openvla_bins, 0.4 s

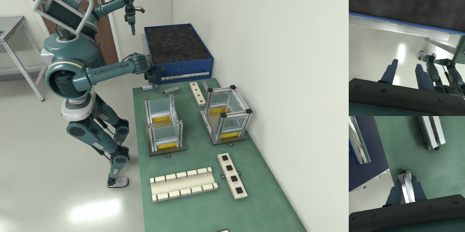R -142 -208 1354, 13 66 74, 20 71 -67, 25. L -295 -612 1403, 0 68 74, 13 73 -67, 43. Base. Camera 857, 0 -69 -73

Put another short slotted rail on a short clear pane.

131 119 102 128 128 128 0 128 128 128 128 128 128 99 128 128 128
